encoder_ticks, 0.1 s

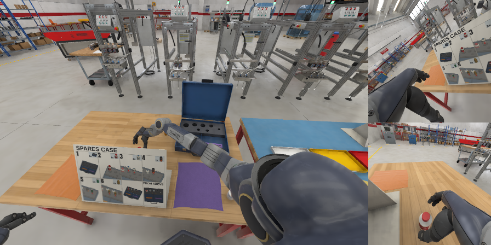R joints 15 51 -50 50 67 -52 0, 639 -18 95, -18 47 -87, 94 35 0, 74, tips 15 3 124, 24 92 125, 6 92 125, -10 40 66, -22 39 60. L joints 38 5 17 141 40 -105 -30, 338 325 241, 26 0 -97, -97 0 -26, 96, tips 15 12 123, 21 -106 124, 4 -106 125, -13 -107 122, -28 -104 102. Torso joints 635. Base. Head -28 42. Camera 107 -40 704, 65 -35 -67, -47 -88 0
2218,2633,1480,2611,2810,1459,2044,74,15,3,124,24,92,125,6,92,125,-10,40,66,-22,39,60,2481,2100,2238,3647,2507,857,1709,96,15,12,123,21,-106,124,4,-106,125,-13,-107,122,-28,-104,102,635,0,0,2048,1728,2525

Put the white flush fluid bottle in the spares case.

2182,2627,1496,2549,2825,1493,1997,67,15,6,125,24,90,126,6,91,125,-10,40,65,-21,39,60,2481,2102,2238,3648,2507,856,1710,96,15,12,123,21,-106,124,4,-106,125,-13,-107,122,-28,-104,102,635,0,0,2048,1729,2525
